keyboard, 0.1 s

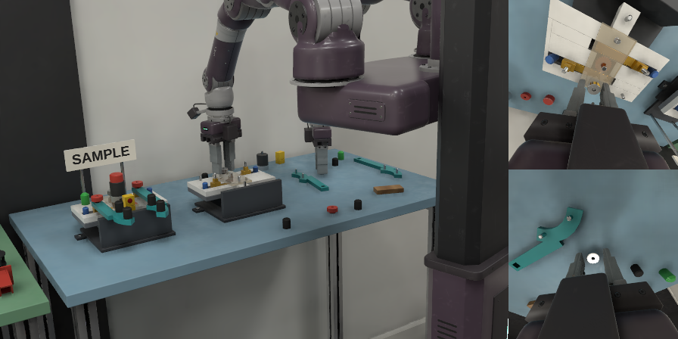R 166 508 1782, 0 100 1, 0 -1 100, 37. L -99 442 1595, 0 100 1, -73 0 -68, 30. Base. Camera 527, -1 27 96, 100 5 0

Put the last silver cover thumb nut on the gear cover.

L> r9 s3 q1 z6
